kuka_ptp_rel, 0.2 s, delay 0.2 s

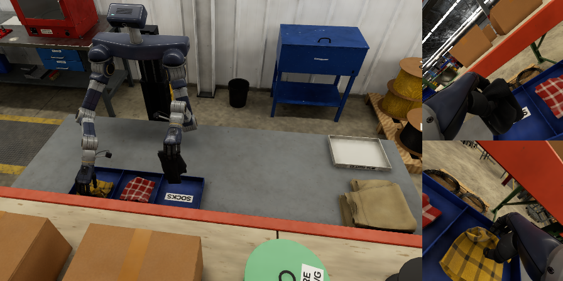R joints 15 51 -54 63 14 -60 37, 681 -104 53, 13 0 -99, 99 0 13, 40, tips 15 19 125, 21 74 126, 4 74 126, -13 75 122, -27 77 110. L joints 31 33 -18 111 19 -82 -2, 563 282 228, 38 0 -93, -93 0 -38, 5, tips 17 -41 122, 21 -61 125, 4 -60 125, -13 -56 121, -28 -57 109. Torso joints 592. Base. Camera 1393 618 1183, -71 -12 -70, -15 99 -2

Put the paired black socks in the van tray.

R: PTP_REL {A1 0.28, A2 -1.35, A3 -0.40, A4 1.80, A5 -3.12, A6 1.24, A7 1.99}
R: GRIP(40.1)
L: GRIP(0.0)
